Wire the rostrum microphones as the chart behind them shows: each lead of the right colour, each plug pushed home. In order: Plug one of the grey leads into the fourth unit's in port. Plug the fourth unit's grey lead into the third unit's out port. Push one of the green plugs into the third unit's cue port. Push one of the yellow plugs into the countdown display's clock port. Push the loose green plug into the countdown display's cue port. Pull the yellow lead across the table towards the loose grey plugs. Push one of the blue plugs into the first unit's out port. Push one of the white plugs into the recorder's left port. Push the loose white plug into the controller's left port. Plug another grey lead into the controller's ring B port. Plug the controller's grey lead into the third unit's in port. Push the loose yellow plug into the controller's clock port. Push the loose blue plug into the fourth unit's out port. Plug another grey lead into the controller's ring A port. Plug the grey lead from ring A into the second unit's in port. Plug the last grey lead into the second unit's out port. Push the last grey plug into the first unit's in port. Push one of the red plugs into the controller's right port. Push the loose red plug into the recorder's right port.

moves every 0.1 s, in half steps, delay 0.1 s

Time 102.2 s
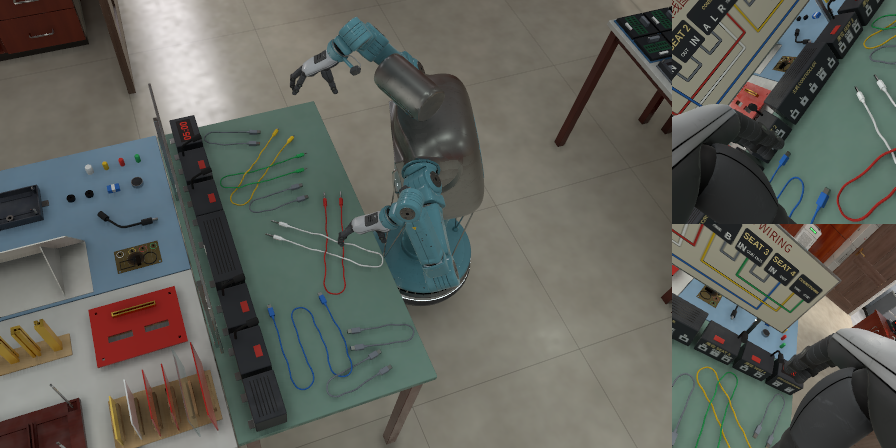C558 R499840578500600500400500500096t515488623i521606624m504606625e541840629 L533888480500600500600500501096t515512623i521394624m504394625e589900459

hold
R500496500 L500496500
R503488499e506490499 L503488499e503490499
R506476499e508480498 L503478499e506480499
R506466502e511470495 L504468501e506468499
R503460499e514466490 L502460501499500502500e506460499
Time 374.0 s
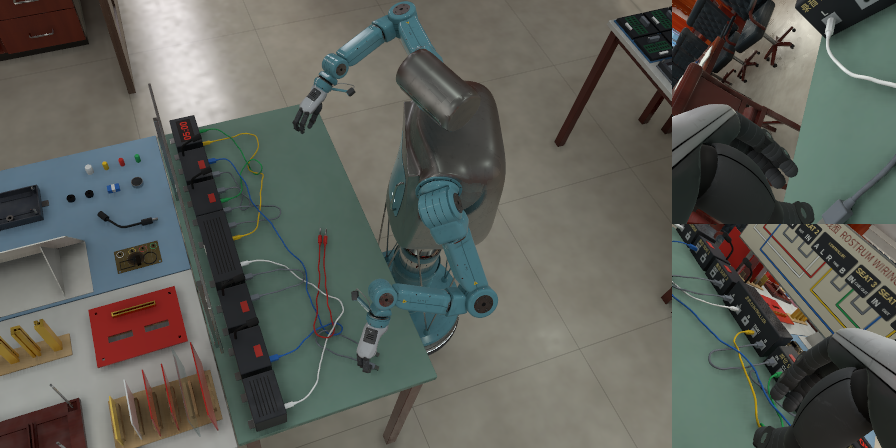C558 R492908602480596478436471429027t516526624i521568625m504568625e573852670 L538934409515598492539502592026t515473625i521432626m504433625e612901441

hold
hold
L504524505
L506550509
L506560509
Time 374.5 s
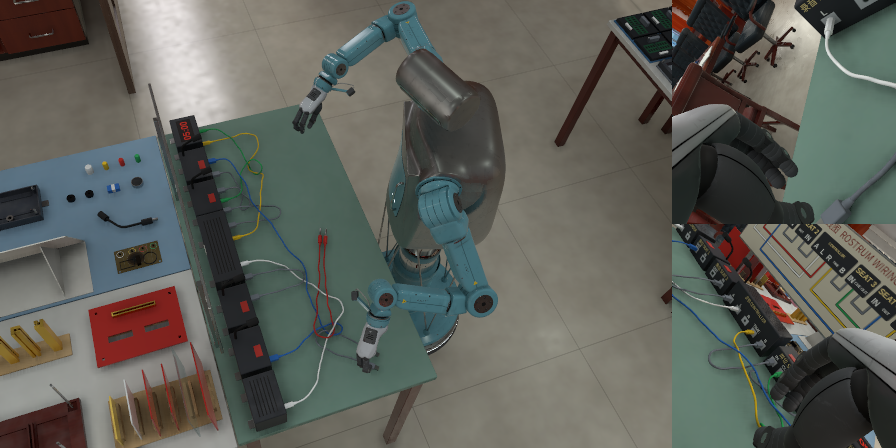C558 R492908601480596478436471429027t516526624i521568625m504568625e573852670 L538938410515598492539502592026t515473625i521432626m504433625e613902444

L504556508
L504544505
L502532504
L500516500
hold
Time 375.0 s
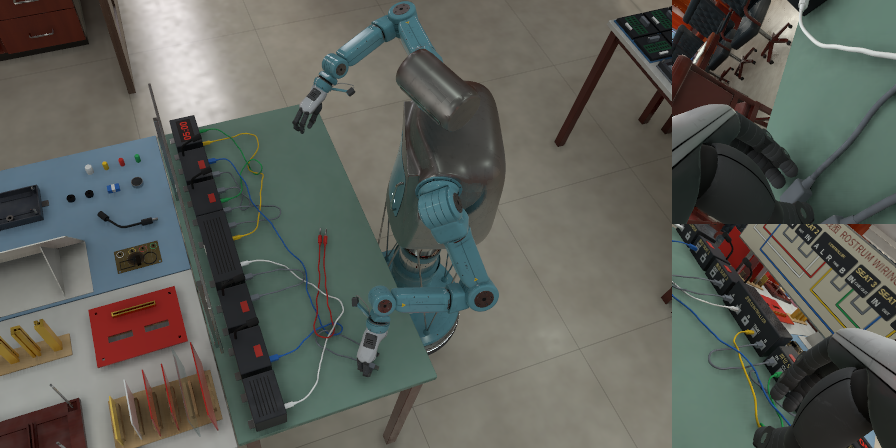C558 R492908601480596478436471429027t516526624i521568625m504568625e573852670 L539949411515598491539502592026t515473625i520433626m504433625e614903447

L500504500i501500500
Lt500496500i501504500m500503500
Lt500494500i501506500m500505500
Lm500505500
Lt500495500i500508499m500505500
Lt500495500i500508499m500505500
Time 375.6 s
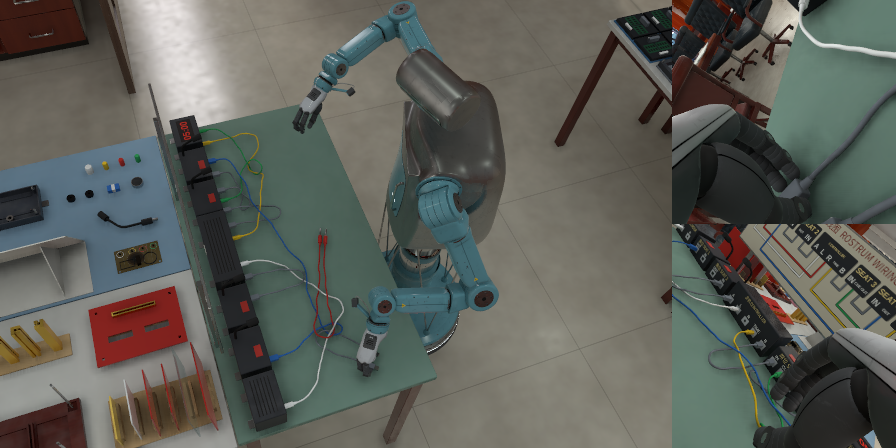C558 R492908601480596478436471429027t516526624i521568625m504568625e573852670 L539949411515599491539503592015t515468625i521437626m504438625e614903447

Lt500495500i500507499m500505500
Lt500496499i500503499m500501499
Lt501489496i499507497m500503498
Lt501483493i499511495m500505497
Lt502482493i499513495
Lm501507498
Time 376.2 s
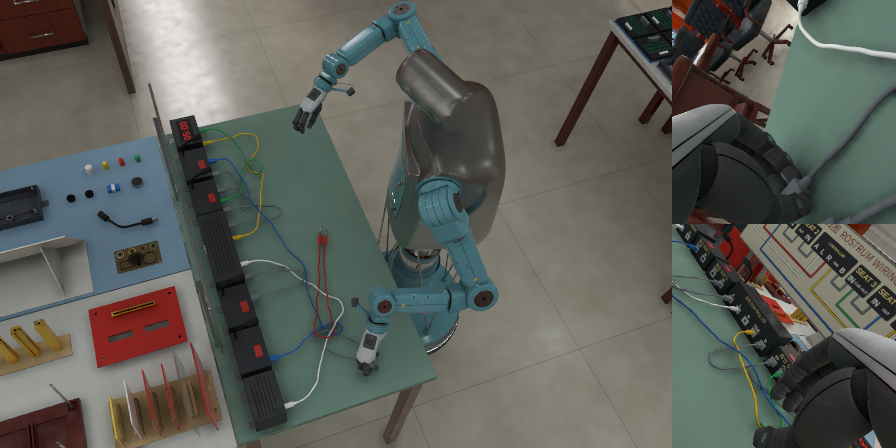C558 R492908601480596478436471429027t516526624i521568625m504568625e573852670 L539949411515599491539502592011t515466624i521440625m504439625e614903447

hold
Lt501483494
Lm500506497
L502498501501504498500t502480493i500515495m500507497
L498474503501516498500t502476491i499517494m500509496e511482476
L489446502500528500500t502479492i499515495m500508497e515468460
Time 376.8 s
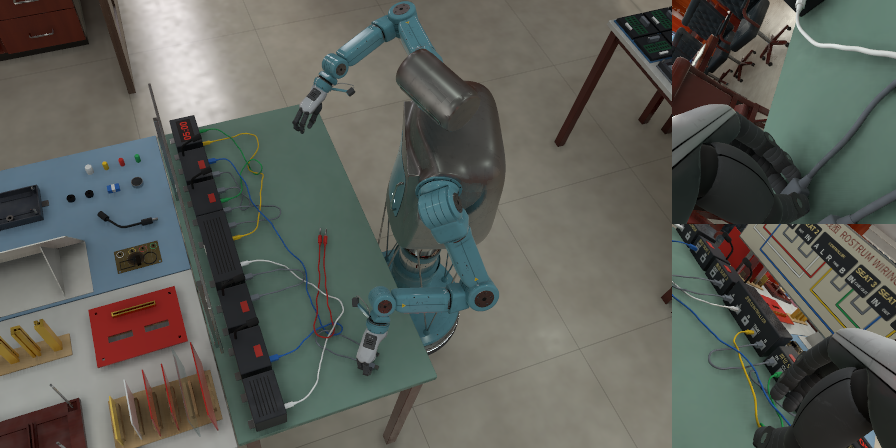C558 R492908601480596478436471429027t516526624i521568625m504568625e573852670 L538947412515598491544502590010t515466624i521440625m504440625e616901446

L469438503500542500500t501483494i499512496m500506497
L446446504500552500500
L423466506501554498500
L409486506503554499500
L402496508502556501500t501481493i499513495e440476435
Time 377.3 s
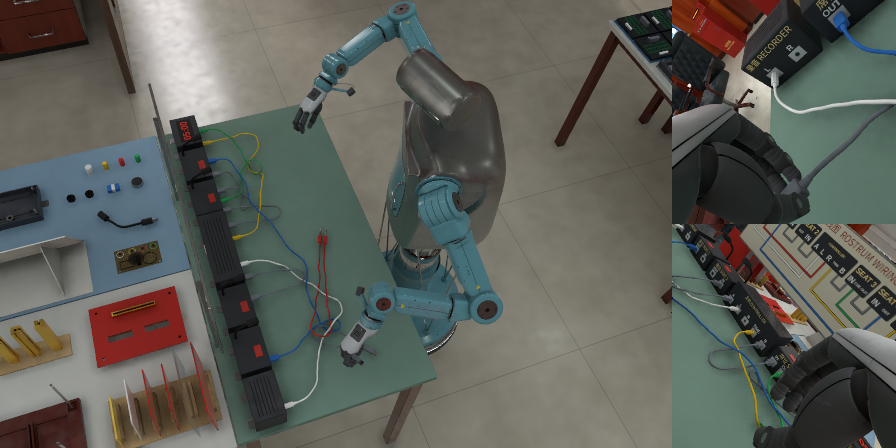C558 R492908601480596478436471429027t516526624i521568625m504568625e573852670 L523936413510598486579501562011t515466624i521440626m504440625e610894430

L401500510500556500500t502479492i499515494m500507497
L403500511500556500500t502476491i499517494m501508497
L408500515502556501500t503475490i499517493m501509496
L416500520502556501500
L424502526502556501500
